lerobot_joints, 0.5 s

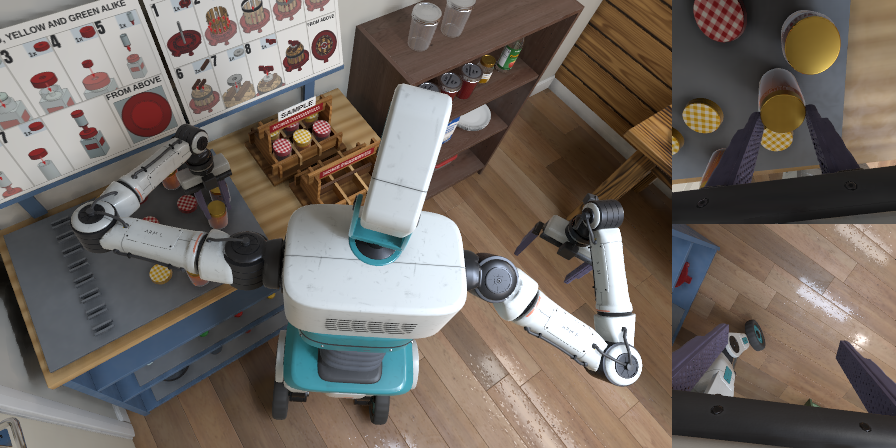R joints -60 56 83 132 -90 114 -140, 190 -484 1007, 0 0 -100, -50 -86 0, 128. L joints 74 83 -83 111 95 -88 64, 334 391 914, -17 -12 -98, 59 -81 0, 51. Torso joints 398. Base. Camera -311 116 2054, 48 -5 -88, 4 -100 8
{"right_j1.pos": -60.0, "right_j2.pos": 56.4, "right_j3.pos": 82.8, "right_j4.pos": 132.2, "right_j5.pos": -89.9, "right_j6.pos": 114.2, "right_j7.pos": -140.2, "right_grip.pos": 100, "left_j1.pos": 73.6, "left_j2.pos": 82.7, "left_j3.pos": -82.6, "left_j4.pos": 111.1, "left_j5.pos": 95.5, "left_j6.pos": -87.9, "left_j7.pos": 63.7, "left_grip.pos": 40, "t1.pos": 397.9, "forward.pos": 0.0, "left.pos": 0.0, "turn_left.pos": 0.0}

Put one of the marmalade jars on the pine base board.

{"right_j1.pos": -60.0, "right_j2.pos": 56.3, "right_j3.pos": 82.8, "right_j4.pos": 132.1, "right_j5.pos": -90.0, "right_j6.pos": 114.1, "right_j7.pos": -140.2, "right_grip.pos": 100, "left_j1.pos": 74.6, "left_j2.pos": 82.9, "left_j3.pos": -81.5, "left_j4.pos": 111.5, "left_j5.pos": 96.4, "left_j6.pos": -89.6, "left_j7.pos": 64.1, "left_grip.pos": 32, "t1.pos": 398.1, "forward.pos": 0.0, "left.pos": 0.0, "turn_left.pos": 0.0}
